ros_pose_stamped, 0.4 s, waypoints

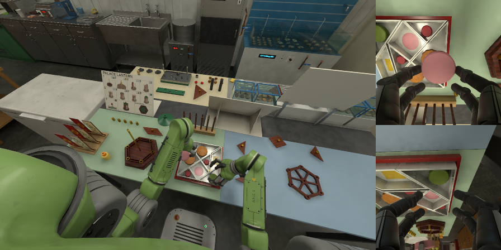R 354 -60 946, -1 48 -88, -100 -2 0, 54, tips 18 -35 147, 18 35 147, -18 35 146, -18 -35 146. L 418 113 1001, 14 0 -99, 0 100 0, 56, tips 18 36 146, 18 -37 147, -18 -33 146, -18 33 146. Base. Camera 104 18 1657, 59 15 -79, 24 -97 0
right_pose: {position: {x: 0.3536, y: -0.0597, z: 0.9456}, orientation: {x: -0.692, y: 0.678, z: 0.176, w: 0.175}}
right_gripper: {position: 0.0544}
right_thumb: {thumb_x: 0.0180, thumb_y: -0.0352, thumb_z: 0.1469}
right_index: {index_x: 0.0184, index_y: 0.0352, index_z: 0.1467}
right_middle: {middle_x: -0.0184, middle_y: 0.0346, middle_z: 0.1463}
right_ring: {ring_x: -0.0184, ring_y: -0.0346, ring_z: 0.1463}
left_pose: {position: {x: 0.4185, y: 0.1127, z: 1.0013}, orientation: {x: 0.000, y: 0.998, z: 0.000, w: 0.070}}
left_gripper: {position: 0.0561}
left_thumb: {thumb_x: 0.0182, thumb_y: 0.0356, thumb_z: 0.1465}
left_index: {index_x: 0.0184, index_y: -0.0365, index_z: 0.1467}
left_middle: {middle_x: -0.0184, middle_y: -0.0328, middle_z: 0.1460}
left_ring: {ring_x: -0.0184, ring_y: 0.0331, ring_z: 0.1461}
base: {forward: 0.0000, left: 0.0000, turn_left: 0.000}

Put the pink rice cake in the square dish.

right_pose: {position: {x: 0.3610, y: -0.0797, z: 0.9667}, orientation: {x: -0.635, y: 0.741, z: 0.155, w: 0.154}}
right_gripper: {position: 0.0543}
right_thumb: {thumb_x: 0.0181, thumb_y: -0.0349, thumb_z: 0.1470}
right_index: {index_x: 0.0184, index_y: 0.0349, index_z: 0.1466}
right_middle: {middle_x: -0.0184, middle_y: 0.0350, middle_z: 0.1464}
right_ring: {ring_x: -0.0184, ring_y: -0.0345, ring_z: 0.1464}
left_pose: {position: {x: 0.4103, y: 0.0790, z: 0.9851}, orientation: {x: -0.004, y: 0.999, z: -0.001, w: 0.037}}
left_gripper: {position: 0.0408}
left_thumb: {thumb_x: 0.0182, thumb_y: 0.0331, thumb_z: 0.1458}
left_index: {index_x: 0.0184, index_y: -0.0333, index_z: 0.1462}
left_middle: {middle_x: -0.0184, middle_y: -0.0322, middle_z: 0.1461}
left_ring: {ring_x: -0.0184, ring_y: 0.0333, ring_z: 0.1461}
